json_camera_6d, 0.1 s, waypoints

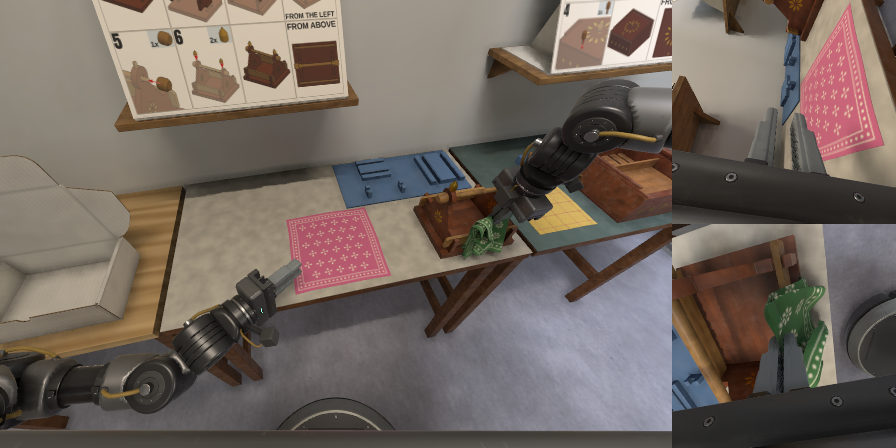R 379 -14 642, -4 51 86, 23 84 -49, 3. L -88 95 574, 65 -51 57, -7 70 71, 16. Base. Head 0 50. Camera 599, 0 -64 -77
{"right": {"position": [0.379, -0.014, 0.642], "rotation": [0.973, -0.177, 0.148, 0.227, 0.844, -0.485], "gripper": 0.003}, "left": {"position": [-0.088, 0.095, 0.574], "rotation": [0.758, 0.498, -0.420, -0.068, 0.701, 0.710], "gripper": 0.016}, "base": [0.000, 0.000, 0.000], "head": [0.001, 0.873]}

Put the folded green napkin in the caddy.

{"right": {"position": [0.375, -0.023, 0.660], "rotation": [0.973, -0.176, 0.148, 0.222, 0.890, -0.398], "gripper": 0.004}, "left": {"position": [-0.088, 0.096, 0.574], "rotation": [0.758, 0.499, -0.420, -0.068, 0.701, 0.710], "gripper": 0.016}, "base": [0.000, 0.000, 0.000], "head": [-0.002, 0.873]}
